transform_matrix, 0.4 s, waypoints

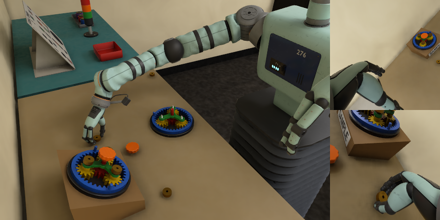R 689 -205 13, 0 0 -100, 87 50 0, 26, tips 13 20 104, 18 58 105, 3 58 105. L 452 333 374, 0 0 -100, -100 0 0, 81, tips 13 10 103, 18 -89 104, 3 -90 105. Base. Camera 765 490 620, -35 -72 -60, -90 44 0
right matrix: -0.497 0.868 0.001 0.689 0.868 0.497 -0.001 -0.205 -0.001 0.000 -1.000 0.013; gripper: 0.026; thumb: 0.013 0.020 0.104; index: 0.018 0.058 0.105; middle: 0.003 0.058 0.105
left matrix: 0.001 -1.000 0.001 0.452 -1.000 -0.001 -0.002 0.333 0.002 -0.001 -1.000 0.374; gripper: 0.081; thumb: 0.013 0.010 0.103; index: 0.018 -0.089 0.104; middle: 0.003 -0.090 0.105
base: 0.000 0.000 0.000

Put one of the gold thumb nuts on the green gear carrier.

right matrix: -0.502 0.865 -0.005 0.688 0.865 0.502 0.003 -0.205 0.005 -0.003 -1.000 0.012; gripper: 0.005; thumb: 0.014 0.031 0.102; index: 0.018 0.051 0.104; middle: 0.003 0.055 0.105
left matrix: 0.001 -1.000 -0.001 0.452 -1.000 -0.001 -0.001 0.332 0.001 0.001 -1.000 0.374
